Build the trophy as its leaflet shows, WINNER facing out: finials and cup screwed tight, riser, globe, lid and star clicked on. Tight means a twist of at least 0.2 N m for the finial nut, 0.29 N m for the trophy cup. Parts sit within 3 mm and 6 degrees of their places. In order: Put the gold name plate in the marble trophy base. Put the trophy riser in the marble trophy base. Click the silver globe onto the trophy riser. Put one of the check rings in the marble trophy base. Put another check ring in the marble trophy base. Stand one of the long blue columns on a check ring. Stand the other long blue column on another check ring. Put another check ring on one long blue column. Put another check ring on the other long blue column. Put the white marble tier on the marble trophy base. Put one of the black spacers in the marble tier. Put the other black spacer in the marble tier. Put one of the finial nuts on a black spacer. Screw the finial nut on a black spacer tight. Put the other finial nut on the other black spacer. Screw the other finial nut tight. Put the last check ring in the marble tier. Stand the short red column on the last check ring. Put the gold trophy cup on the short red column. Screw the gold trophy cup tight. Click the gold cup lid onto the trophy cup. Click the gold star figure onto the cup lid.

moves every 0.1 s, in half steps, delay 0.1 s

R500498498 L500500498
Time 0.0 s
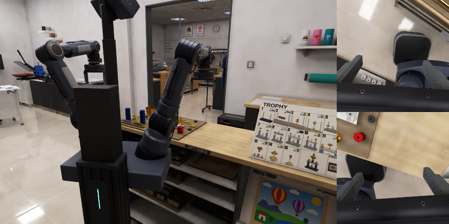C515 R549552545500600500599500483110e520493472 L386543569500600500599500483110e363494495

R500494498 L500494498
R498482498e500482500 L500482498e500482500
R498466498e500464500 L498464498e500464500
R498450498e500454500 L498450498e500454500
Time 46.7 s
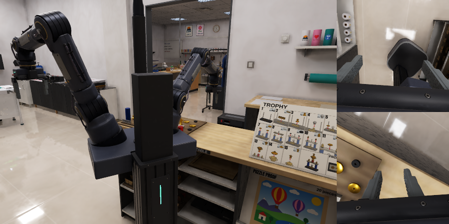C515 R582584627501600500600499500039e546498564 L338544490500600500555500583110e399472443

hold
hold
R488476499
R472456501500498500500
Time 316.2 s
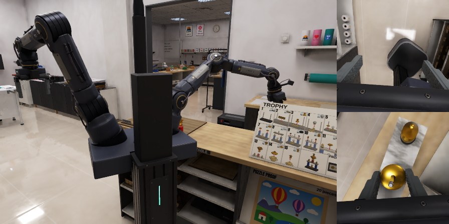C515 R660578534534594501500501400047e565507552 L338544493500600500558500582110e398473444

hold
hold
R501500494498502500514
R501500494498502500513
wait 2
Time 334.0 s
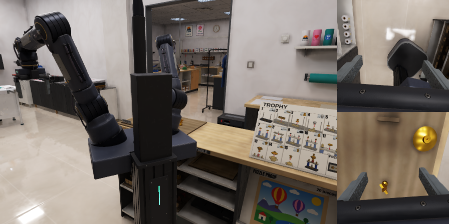C515 R497579626492600502533500594094e491483558 L338544494500600500558500582110e398473444

R407518556499438494500e449550548
R407522554501440494500e452554546
R407530554503438492500
R415540549503446494500
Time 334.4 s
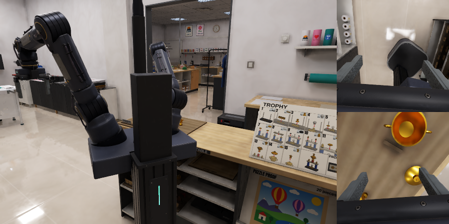C515 R477583638497600499489501599094e481495568 L338544494500600500558500582110e398473444

R428550540502460496500
R453552526502476498500
R477544514
R493528505
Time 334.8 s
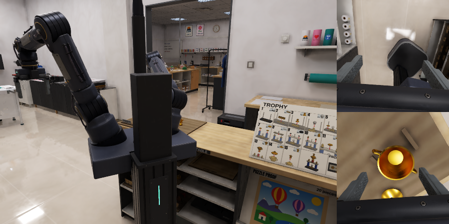C515 R464592645501600499464501593094e476504574 L338544494500600500558500582110e398473444

R500512500
hold
R502498498500500500500
R502498498
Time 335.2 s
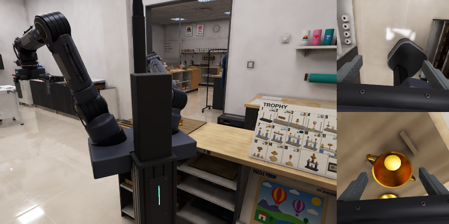C515 R463596646500600500463500593094e475506575 L338544493500600500558500582110e398473444

hold
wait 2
R504498498
hold
hold
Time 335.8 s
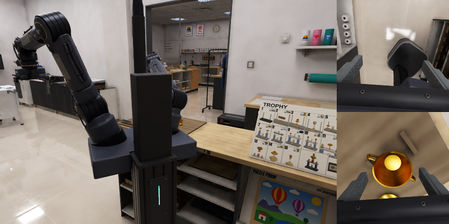C515 R463596646500600500463501593094e475506575 L338544493500600500558500582110e398473444

R502500498
hold
R502502498
R498516496
R495530493
R495534493
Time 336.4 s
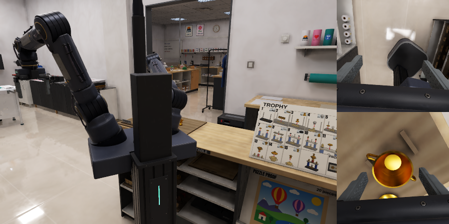C515 R463597646500600500463500593094e475507575 L338544493500600500558500582110e398473444

R498528498
R500516500
hold
hold
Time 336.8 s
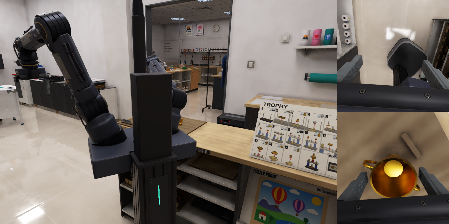C515 R462603645500600499463501593094e474509576 L338544493500600500558500582110e398473444

R502498498500500500460
R502498498500500500460
R502498498500500500460
R502498498502500500460
R502498498502500500460
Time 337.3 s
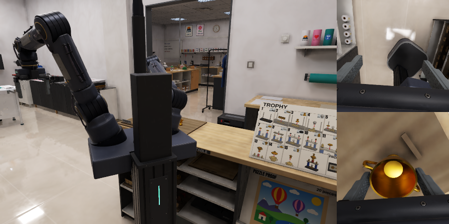C515 R462603645501600499463501593077e474509576 L338544493500600500558500582110e398473444

R502498498500500500490
R502496498500500502490
R500476498500500502490
R500452496e497482488
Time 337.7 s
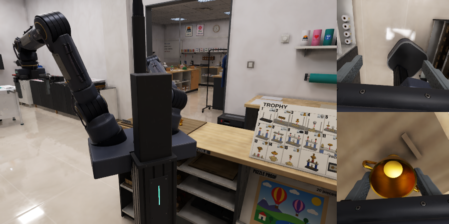C515 R462603645500600500463500593077e474509576 L338544493500600500558500582110e398473444

R500444498
R500456498
R502474500
hold
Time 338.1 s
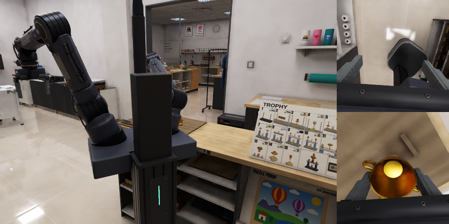C515 R462594645500600500463500593077e474505574 L338544493500600500558500582110e398473444

hold
hold
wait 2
B497498500
B486492500
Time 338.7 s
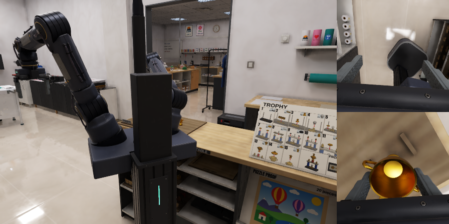C515 R462593645500600500463500593077e475505574 L338544493500600500558500582110e398473444

B472483501
B460475502
B455472502
R500500500 B454472501
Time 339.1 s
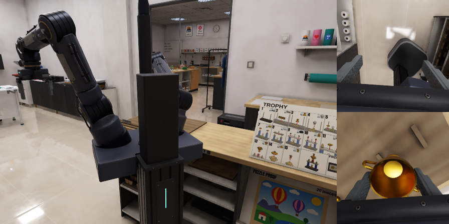C515 R471593639500600500463500593077e484504567 L347544486500600500557500582110e408473437

B462477501
B474484501
B487493501
hold
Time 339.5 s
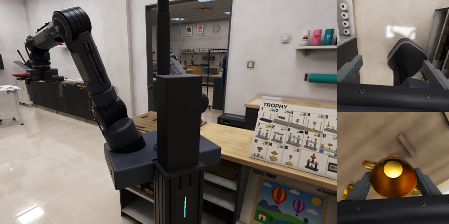C515 R486593628499600500463500593077e499505557 L364544476500600500557500582110e423473427

hold
hold
hold
hold
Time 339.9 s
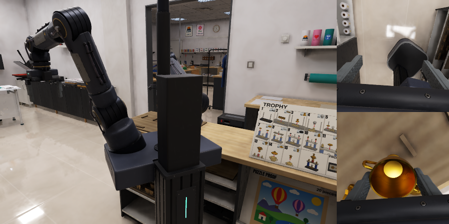C515 R486593628500600500463500593077e499505556 L363544476500600500557500582110e424473426

hold
hold
R513474491500502500500
R530448483500510500500
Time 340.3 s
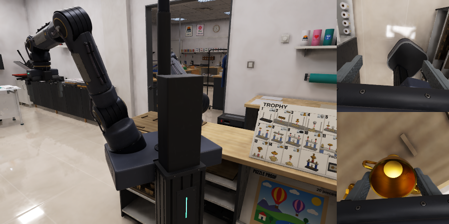C515 R486593628500600500463500593077e500503556 L363544475500600500557500582110e424473426

R555434469500536500500
R578436459500562500500
R593444452500574500500e526442452
R595454448500576500500e524448452
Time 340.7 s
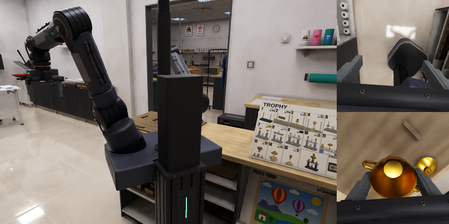C515 R496582623500600500486500599077e504494550 L363544475500600500557500582110e424473426

R593462444498576500500e524454454
R596464442498576500500e526458454
R600468441498576500500e526462456
R604470441500578500500e526468460
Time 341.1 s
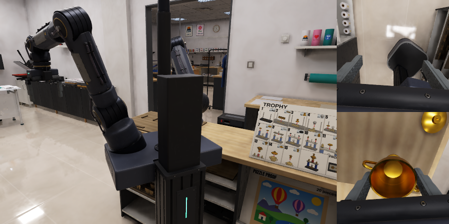C515 R518573610499600500545500589077e512482537 L363544475500600500557500582110e424473426

R604472443500578500500
R601472445498576500500
R603470445498578500500
R603470445498578498500e516484475
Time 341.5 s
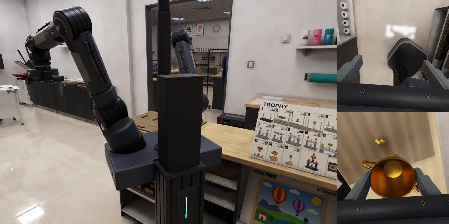C515 R536568600499600501581500558077e516477531 L363544475500600500557500582110e424473426

R604472443500578498500e512488479
R597474445500574500500e509492487
R596476442500574500500e511496493
R596478442498574500500e508500501
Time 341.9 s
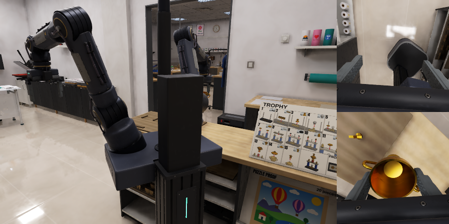C515 R557562589500600501600500506077e520474527 L363544475500600500557500582110e424472427

R595480444498574500500e509504511
R599478445500576500500
R602476443500578498500
R600476441500576500500
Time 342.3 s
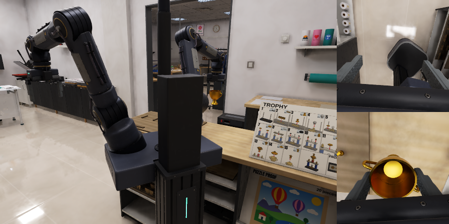C515 R577558578499600501588501453077e522475528 L363544475500600500557500582110e424473427

R600472443500576500500
R597470447500574500500
R599470449498576500500e547518534
R599472453500574500500e555520535
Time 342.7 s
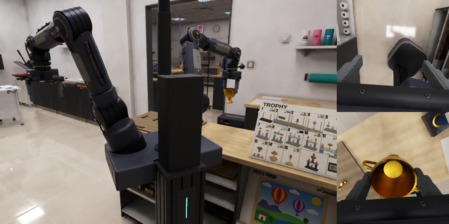C515 R600551565500600501545501411077e532477534 L364544475500600500557500582110e424473427

R601472447500576498500
R597472445500574498500
R602470443500576500500
R606468443500578500500
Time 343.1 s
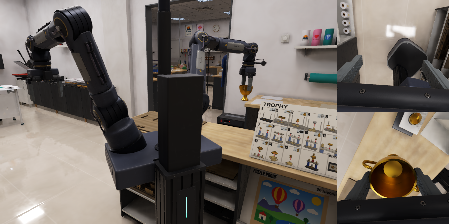C515 R618547556500600500499500400077e542481539 L364544475500600500557500582110e424472427

R606472443500576500500e597546521
R604476441500574498500e599554515
R602482439500574498500e606558504
R598488439500572498500
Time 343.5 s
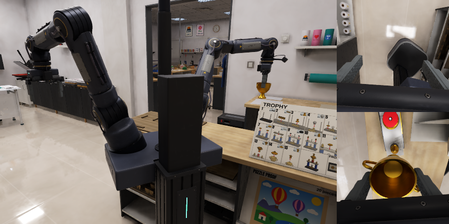C515 R640541545500600500447500415077e563490543 L364544475500600500557500582110e424472427

R585496447500550498500
R566504462500524498500
R534516479500508498500
R511528489
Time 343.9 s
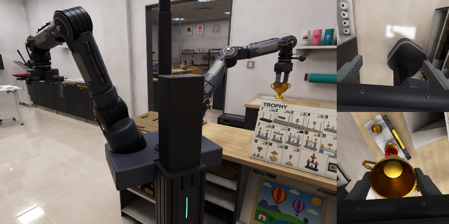C515 R658540535500600500420500440077e582500539 L364544475500600500557500582110e424472427

R498520498
R496506498500500500500
hold
hold
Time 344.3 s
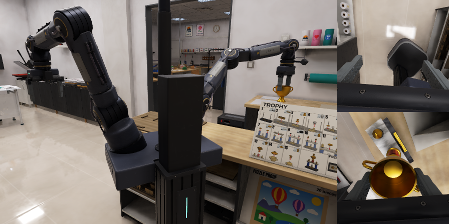C515 R659544534500600500419500441077e583501539 L364544475500600500557500582110e424472427

hold
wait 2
R496498500
hold
hold
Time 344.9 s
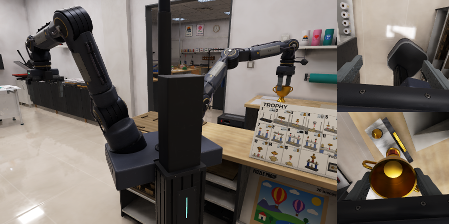C515 R659544534500600500419500441077e582501539 L364544475500600500557500582110e424472427

hold
R500502498
R498506498
R498510498
R498508500
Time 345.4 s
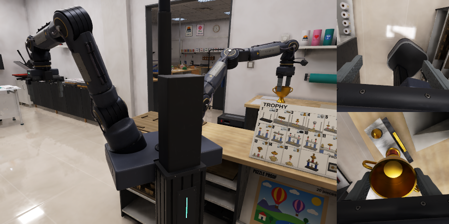C515 R659545534500600500419500441077e582501539 L364544475500600500557500582110e424472427

R498508500
R498510500
R498510500
R498508500
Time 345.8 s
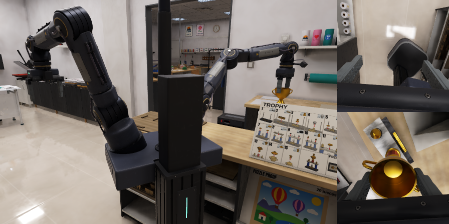C515 R659547534500600500419500441077e582501540 L364544475500600500557500582110e424472427

R498506498
R498504498
hold
R498500502
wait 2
R498498502500528500500
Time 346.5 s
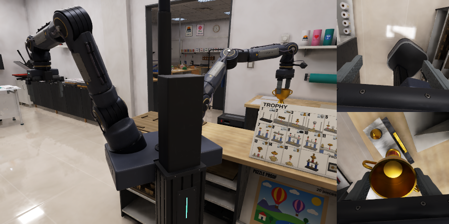C515 R659548534501600500419501441077e581501541 L364544475500600500557500582110e424472427

R496498500500560502500e503514510
R496500500500590502500
R496500500500608502500
R496500500500618502500
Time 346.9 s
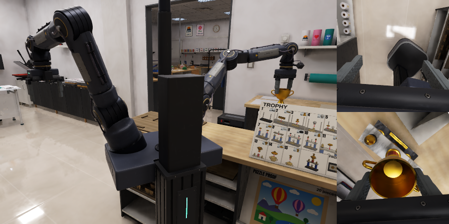C515 R659548534501600500403501474077e582503542 L364544475500600500557500582110e424472427

R496500500500616502500e505520512
R496500500500618502500
R496500500502620502500
R496500500502620500500e505516509
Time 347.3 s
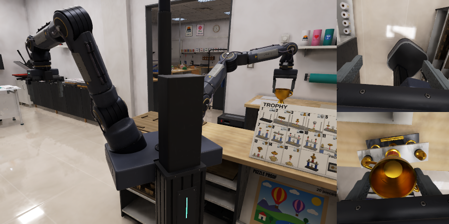C515 R658548534500600499416501554077e582506544 L364544475500600500557500582110e424472427

R496500500502614500500
R496500500502594500500
R496500500502566500500
R496498500502536500500
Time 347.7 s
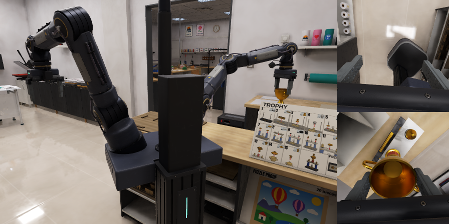C515 R658548534500600499479501598077e583509546 L364544475500600500557500582110e424473427

hold
hold
hold
R496500498502500500520
hold
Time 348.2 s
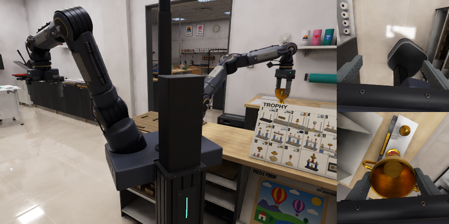C515 R658548534500600499495501600077e583509546 L364544475500600500557500582110e424473427

hold
hold
hold
hold
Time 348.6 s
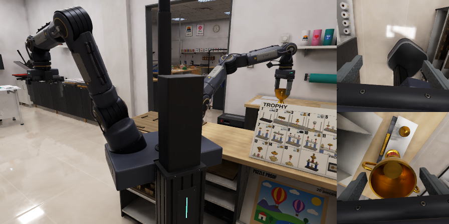C515 R658549534500600500495500600097e583509546 L364544475500600500557500582110e424473427

R500484500500494500500
R502462502500482500500
R502458500500466500500e510490481
R500478498500448500500e507496491
R500494498500426500500
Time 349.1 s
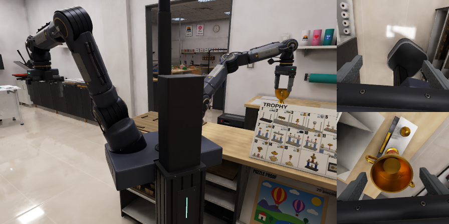C515 R658543535500600500483500598097e584507544 L364544475500600500557500582110e424473427

R500498498500404500500e493476485
R498498498500390500500
R498498498500384500500
R498498498500382500500
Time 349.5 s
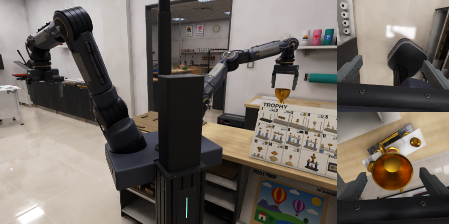C515 R658542534500600500428500569097e583504541 L364544475500600500557500582110e424472427

R498498498500384500500
R498498498500386500500e497490494
R498498498500384500500
R500498498500382500500
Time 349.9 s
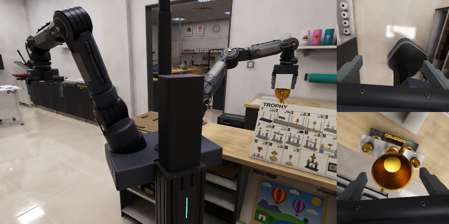C515 R658542534500600500400500492097e582501539 L364544475500600500557500582110e424472427

R498498500500384500500
R498500500500386500500e497490492
R498498500500384500500
R498498500500384500500
